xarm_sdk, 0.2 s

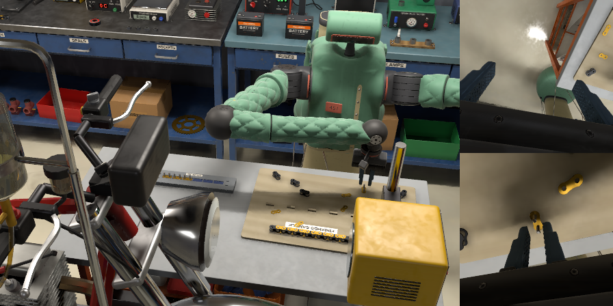R 563 65 50, 0 0 -100, -12 -99 0, 20. L 647 427 279, 0 0 -100, 0 -100 0, 110. Base. Camera 2142 -201 1342, -79 -11 -60, -12 99 -1
right.set_servo_cartesian([563.5, 64.7, 49.7, 179.9, 0.2, -7.1])
right.set_gripper_position(152)
left.set_servo_cartesian([646.7, 427.1, 278.6, 179.9, 0.1, 0.0])
left.set_gripper_position(850)
base.move(0.0, 0.0, 0.0)

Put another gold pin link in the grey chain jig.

right.set_servo_cartesian([563.4, 64.7, 45.4, 179.9, -0.2, -5.6])
left.set_servo_cartesian([646.8, 427.0, 278.6, 179.9, 0.1, 0.0])
